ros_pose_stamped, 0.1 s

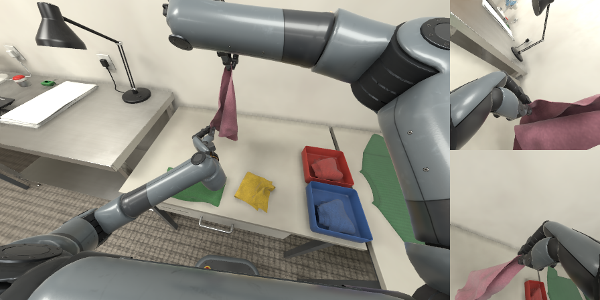R 631 46 1233, 13 -14 -98, 88 -44 18, 0, tips 16 40 124, 24 50 125, 6 47 124, -14 43 57. L 576 112 1006, 95 -31 -2, -30 -94 17, 0, tips 16 -39 125, 24 -50 125, 6 -48 125, -14 -43 56. Base. Head 6 50. Camera 127 9 1422, 64 7 -77, 10 -99 0
right_pose: {position: {x: 0.6308, y: 0.0461, z: 1.2330}, orientation: {x: 0.847, y: 0.522, z: 0.020, w: 0.097}}
right_gripper: {position: 0.0000}
right_thumb: {thumb_x: 0.0163, thumb_y: 0.0396, thumb_z: 0.1244}
right_index: {index_x: 0.0237, index_y: 0.0501, index_z: 0.1248}
right_middle: {middle_x: 0.0056, middle_y: 0.0468, middle_z: 0.1239}
right_ring: {ring_x: -0.0135, ring_y: 0.0426, ring_z: 0.0566}
left_pose: {position: {x: 0.5758, y: 0.1120, z: 1.0064}, orientation: {x: 0.712, y: -0.051, z: 0.680, w: 0.168}}
left_gripper: {position: 0.0000}
left_thumb: {thumb_x: 0.0161, thumb_y: -0.0390, thumb_z: 0.1246}
left_index: {index_x: 0.0237, index_y: -0.0503, index_z: 0.1249}
left_middle: {middle_x: 0.0056, middle_y: -0.0481, middle_z: 0.1249}
left_ring: {ring_x: -0.0135, ring_y: -0.0425, ring_z: 0.0563}
base: {forward: 0.0000, left: 0.0000, turn_left: 0.000}
head: {pan: 0.104, tilt: 0.874}

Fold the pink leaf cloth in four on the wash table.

right_pose: {position: {x: 0.6259, y: 0.0409, z: 1.2369}, orientation: {x: 0.836, y: 0.539, z: 0.031, w: 0.096}}
right_thumb: {thumb_x: 0.0193, thumb_y: 0.0622, thumb_z: 0.1156}
right_index: {index_x: 0.0228, index_y: 0.0379, index_z: 0.1201}
right_middle: {middle_x: 0.0056, middle_y: 0.0392, middle_z: 0.1199}
right_ring: {ring_x: -0.0134, ring_y: 0.0427, ring_z: 0.0565}
left_pose: {position: {x: 0.5785, y: 0.1265, z: 1.0194}, orientation: {x: 0.703, y: -0.099, z: 0.670, w: 0.217}}
left_thumb: {thumb_x: 0.0189, thumb_y: -0.0625, thumb_z: 0.1152}
left_index: {index_x: 0.0228, index_y: -0.0384, index_z: 0.1202}
left_middle: {middle_x: 0.0056, middle_y: -0.0380, middle_z: 0.1190}
left_ring: {ring_x: -0.0134, ring_y: -0.0424, ring_z: 0.0564}
